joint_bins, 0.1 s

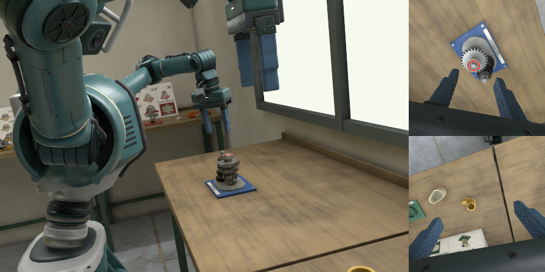R joints -13 125 42 103 -50 104 -145, 354 -325 376, 0 0 -100, 0 100 0, 110. L joints 119 59 -104 125 100 -93 113, 377 246 205, 10 10 -99, -76 65 -1, 55. Torso joints 407. Base. Camera 195 -880 420, 12 97 -20, 98 -15 -14

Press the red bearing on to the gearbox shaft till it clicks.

128 128 128 128 128 128 128 255 129 128 129 129 130 126 129 127 128 128 128 128
